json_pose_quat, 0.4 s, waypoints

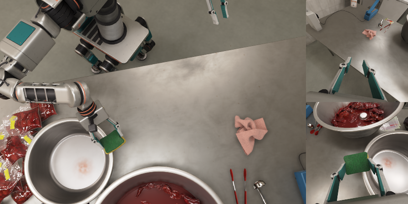R 544 -592 200, 54 -23 -81, -37 -93 1, 78. L 645 94 276, 63 -22 -74, -33 -94 0, 43. Camera 748 -588 1219, -14 21 -97, 83 55 0
{"right": {"position": [0.544, -0.592, 0.200], "rotation": [0.065, 0.935, -0.178, 0.300], "gripper": 0.078}, "left": {"position": [0.645, 0.094, 0.276], "rotation": [0.061, 0.920, -0.157, 0.353], "gripper": 0.043}}

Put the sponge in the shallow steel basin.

{"right": {"position": [0.476, -0.716, 0.199], "rotation": [0.095, 0.908, -0.269, 0.305], "gripper": 0.077}}
